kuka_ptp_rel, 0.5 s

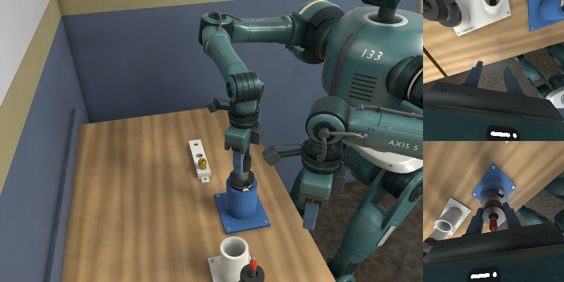R joints 98 11 -95 90 -82 87 -50, 436 18 169, 0 0 -100, -79 -61 0, 42. L joints 113 57 -104 108 104 -92 3, 432 261 223, 0 0 -100, -73 -69 0, 47. Torso joints 394. Base. Camera 815 621 761, -36 -72 -59, -89 46 -3

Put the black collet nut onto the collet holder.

R: PTP_REL {A1 2.48, A2 -0.12, A3 -3.03, A4 0.36, A5 2.31, A6 -2.69, A7 57.20}
R: GRIP(32.4)
